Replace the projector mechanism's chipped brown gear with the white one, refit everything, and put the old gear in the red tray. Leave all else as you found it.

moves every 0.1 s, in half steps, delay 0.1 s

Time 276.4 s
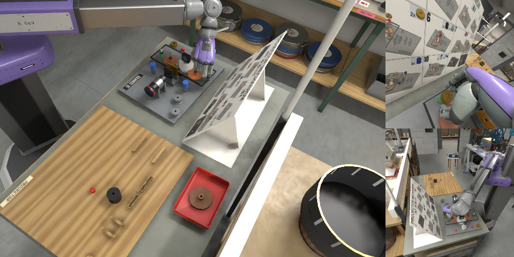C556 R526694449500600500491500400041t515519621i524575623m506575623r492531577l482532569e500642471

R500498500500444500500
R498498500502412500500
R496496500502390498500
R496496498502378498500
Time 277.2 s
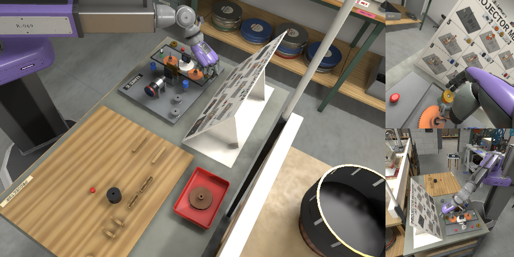C556 R526694450498600499587501452038t517522621i524575623m506575623r491531578l482532571e476642456

R498496494504376498500
R500496496504378498500
R502496498504376498500t500502500i499499500m500499500
R500496498504376498500t500505500i499496500m500496500
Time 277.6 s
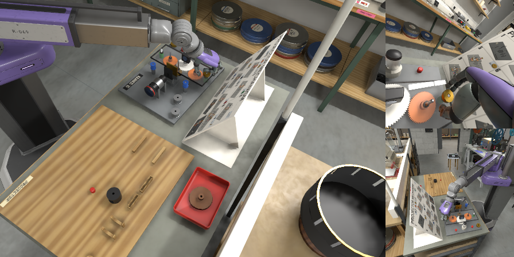C556 R526694449498600499595502531040t515520622i524575623m506575623r491531578l482532571e476642437

R500496498504378500500t500505500i500496500
R500496498504392500500t500505500i500496500m500496500
R500496498504420500500t500504500i500496500m500496500
R498496498502478500500t500504500i500496500m500496500
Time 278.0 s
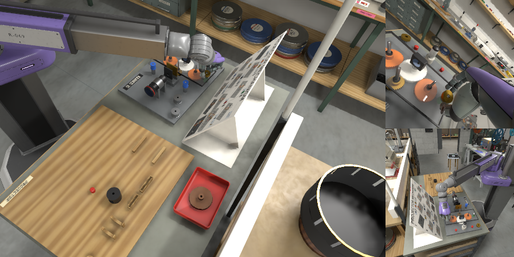C556 R526694449500600499545501590031t515525622i524571623m506571623r491531578l482532571e492642424

R496498498502536502500t500502499i500499500m500499500
R496498498500584502500t500509497i500497499m500497499r500499498l500500499
R496498498500610500500t501516494i499493498m500493497r500499496l501499497
R498496500500620500500t502520493i498489498m499489496l502499496
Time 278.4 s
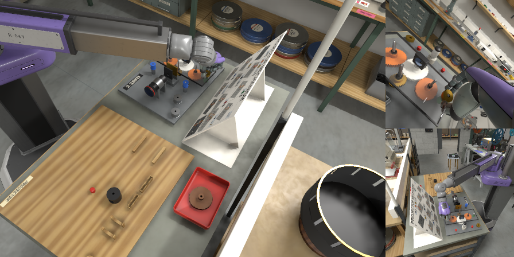C556 R526694449499600500554501584025t515529621i524568623m506568623r491531578l482532570e489642425

R498496500500624498500t504519493r500499496l502500496
R498496500500624498500i498489498r500499496l502500496
R500496500498624498500t504519493i499488497m500491497r500499496l501499496
R500498500498622498500r500499496l501499496
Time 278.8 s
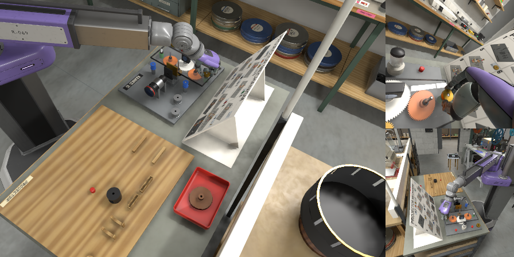C556 R526694449498600501598501518021t514531621i523568623m505566622r492530574l483531565e474642439

R500498500496624498500r500499496l501499496
R500498500496626498500t503519493m500493497r500499496
R502498500496624498500t503518494i498490498m500493498r500499496l500500498
R502498500498626500500t503517494m500494498r500499496
